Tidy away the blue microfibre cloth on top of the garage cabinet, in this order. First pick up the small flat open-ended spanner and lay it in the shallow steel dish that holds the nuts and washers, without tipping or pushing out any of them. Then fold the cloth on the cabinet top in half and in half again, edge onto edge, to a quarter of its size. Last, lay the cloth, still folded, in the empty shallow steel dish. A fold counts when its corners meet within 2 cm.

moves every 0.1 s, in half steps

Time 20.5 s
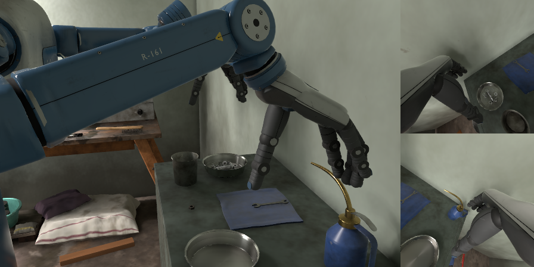C518 R542567385500600499598500518136t521485675i530648677m506649678r482650673l460647646e421531320 L513560517500600500402500481136t521515675i530351677m506351678r482350673l460353646e452516619

R496496503 L496498503
Ri499500500m500497500
Ri497500500m500473498r500485502l500497502
R496498501i494500500m501438479r501441491l502469509
Ri493500499m502425446r502417458l509424494
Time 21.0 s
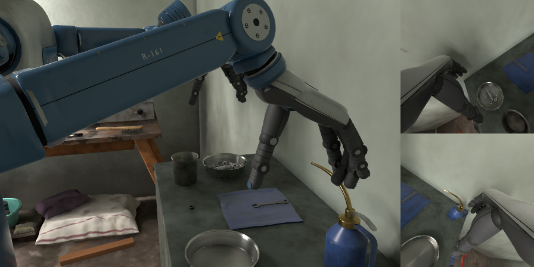C518 R542567385500600499598500518126t521485675i526648677m506614673r482624674l461637651e421531320 L513560517500600501402500481136t521515675i530351677m506351678r482350673l460353646e452516619

Rm503447440r503432425l510415454
Rm502479459r502471436l506449436
Rm501496485r501495468l501487453
Rm500499492r501500493l500502483
